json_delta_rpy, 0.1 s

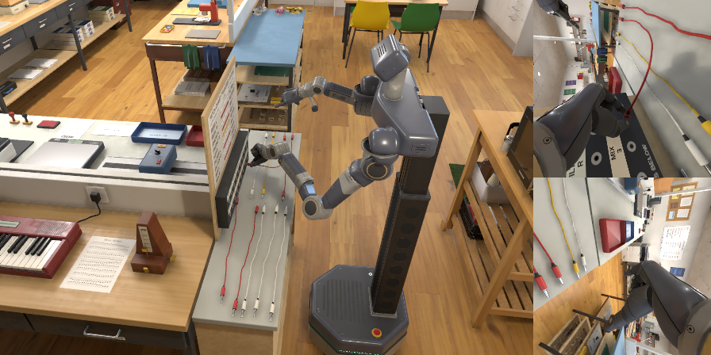R 437 -566 195, 24 -66 -71, 94 34 0, 72, tips 15 -12 123, 15 106 124, 6 43 75, -10 40 66, -21 39 60. L 563 -155 105, 70 -2 -71, 2 100 0, 0, tips 17 -36 124, 17 -57 125, 7 -44 65, -10 -41 58, -21 -40 52. Base. Camera 316 1390 1222, 9 -79 -61, -99 -11 -1

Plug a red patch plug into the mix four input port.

{"right": {"grip": 0.74}, "left": {"position": {"x": 3.3, "y": -0.1, "z": 0.2}}}
